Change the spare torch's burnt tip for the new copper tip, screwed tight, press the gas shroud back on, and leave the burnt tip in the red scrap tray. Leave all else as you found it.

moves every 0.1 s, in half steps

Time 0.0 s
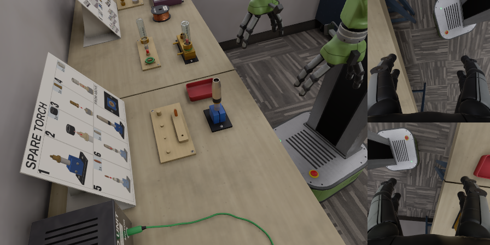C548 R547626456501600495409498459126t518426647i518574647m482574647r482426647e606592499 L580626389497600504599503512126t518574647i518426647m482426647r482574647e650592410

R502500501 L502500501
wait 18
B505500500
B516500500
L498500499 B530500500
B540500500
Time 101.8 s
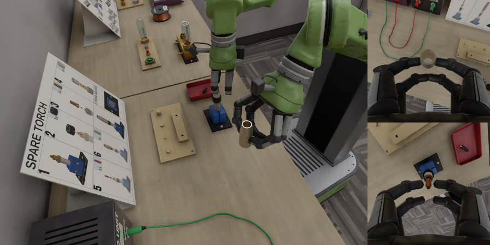C548 R509624392499600500517500598017t519484630i518517631m482515630r482484630e557575452 L518611336452583472450501587020t518517631i518480631m482495631r482505631e610591388

R497498521500378500500e500504509 Li497512495
R495500520500380500500e500506509 Li497512495
R491500518500386500500e496498505 Li497512495
R491500514500406500500e495492502 Li497512495e498502499
R494498508500432500500e494494499 Li497512495
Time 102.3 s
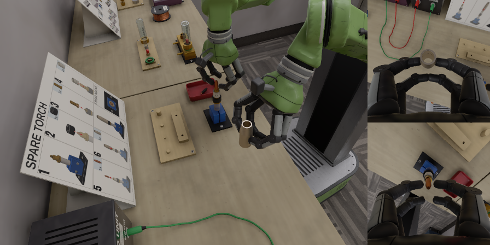C548 R507624397500600500418500557017t519484630i518517631m482515630r482484630e557575455 L518611336452583472450501587020t518517631i518480631m482495631r482505631e610592388

R496498505500460500500e495504497 Lt500492496i497512495e496500498
R498498504500482500500 Li497512495
Li497512495
Li497512495
Li497512495
Li497512495
Rt500503500i500497499m500498500r500502500 Li497512495
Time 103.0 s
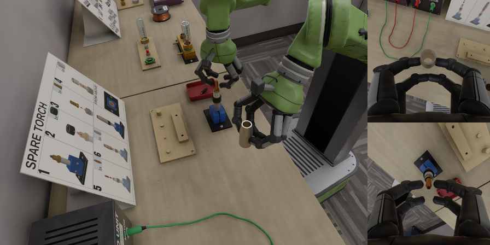C548 R507624397500600500409500541017t519484630i518517631m482515630r482484630e556575455 L518611336452583472450501587020t518517631i518480631m482495631r482505631e610592388

R502500501500502500500t500505500i500495499m500496500r500505500 Li497512495
Rt500505500i500495500m500496500 Li497512495
R501498503500502500500t500504500i500495500m500495500r500505500 Li497512495
R501498503500502500500t500498500i500501500m500495500r500505500 Li497512495
R501498503500502500500i500501500m500495500r500505500 Li497512495
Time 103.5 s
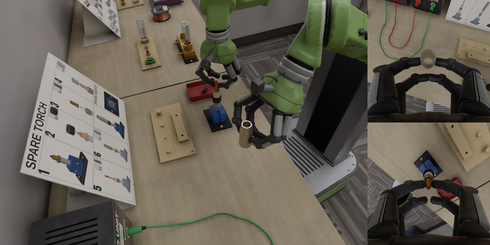C548 R507624397500600500409500542008t519488631i518512631m482510630r482490630e556575455 L518611336452583472450501587020t518517631i518480631m482495631r482505631e610592388

R502500501500502500500m500495500r500505500 Li497512495
Rt500501500i500499500m500499500r500501500 Li497512495
R502498501500506500500t500505498i500493497m500496497r500504497 Li497512495
R504498500500524500500t500503500i500498500m500497500r500503500 Li497512495
R508498497499548502500t500501500i500499500m500499500r500501500 Li497512495
